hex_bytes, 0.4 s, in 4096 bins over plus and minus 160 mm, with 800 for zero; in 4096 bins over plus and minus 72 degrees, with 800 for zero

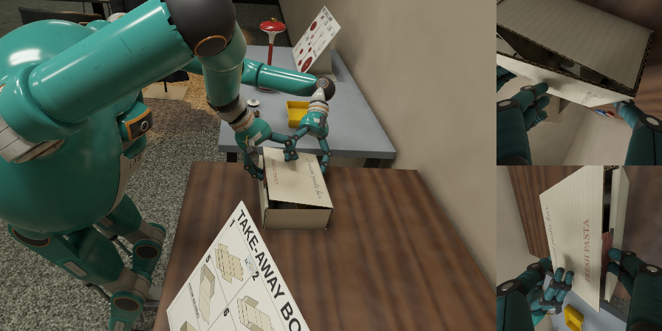R 96 515 649, 58 81 2, -81 58 -2, 85, tips 0 -52 146, 12 51 147, -12 51 147. L 186 543 695, -23 56 -79, 90 43 4, 92, tips 0 55 146, 12 -53 147, -12 -53 147. Base. Camera 637, 3 63 78, 100 -5 0

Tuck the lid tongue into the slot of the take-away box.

8008077F180080080056980080080080080080080080080081D80281F7CE8178424AA800800800800800800800800800800800800
